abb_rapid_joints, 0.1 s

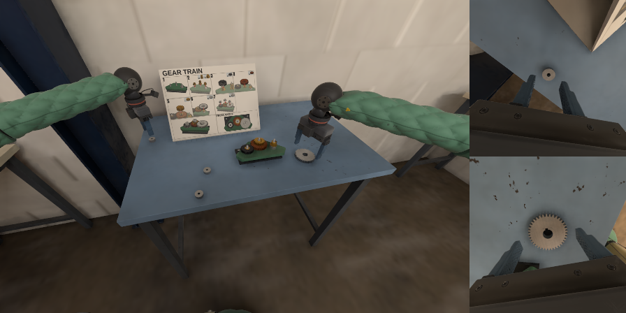R joints 82 57 -81 118 -94 94 117, 679 -263 47, 0 0 -100, -83 -55 0, 97. L joints 82 62 -79 104 87 -94 -4, 763 409 59, 0 0 -100, -71 -71 0, 44. Torso joints 581. Camera 145 4 486, 73 3 -68, 4 -100 0
T_ROB_R: MoveAbsJ [81.8,57.3,-81.0,118.1,-93.5,93.7,116.7], vmax, fine, tool0;
T_ROB_R: g_MoveTo 97.2;
T_ROB_L: MoveAbsJ [81.9,62.4,-79.2,103.6,86.8,-94.0,-4.3], vmax, fine, tool0;
T_ROB_L: g_MoveTo 44.4;
Set_torso [580.6];

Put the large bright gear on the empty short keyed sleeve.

T_ROB_R: MoveAbsJ [81.3,57.3,-83.0,117.9,-94.8,91.7,116.6], vmax, fine, tool0;
T_ROB_L: MoveAbsJ [82.0,62.4,-79.2,103.6,86.8,-94.0,-4.3], vmax, fine, tool0;
Set_torso [579.6];
